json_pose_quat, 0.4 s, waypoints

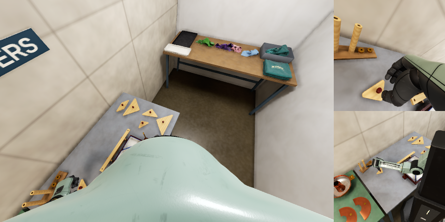R 71 588 906, 1 -1 -100, 89 46 1, 32, tips 19 31 148, 31 81 150, 8 81 149, -13 49 79. Base. Camera 99 0 1766, 54 -1 -84, -1 -100 0
{"arm": {"position": [0.071, 0.588, 0.906], "rotation": [0.007, 0.519, 0.855, -0.001], "gripper": 0.032, "thumb": [0.019, 0.031, 0.148], "index": [0.031, 0.081, 0.150], "middle": [0.008, 0.081, 0.149], "ring": [-0.013, 0.049, 0.079]}, "base": [0.000, 0.000, 0.000]}

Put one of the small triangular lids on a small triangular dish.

{"arm": {"position": [0.066, 0.589, 0.852], "rotation": [0.001, 0.518, 0.856, 0.000], "thumb": [0.019, 0.030, 0.148], "middle": [0.008, 0.081, 0.150]}}
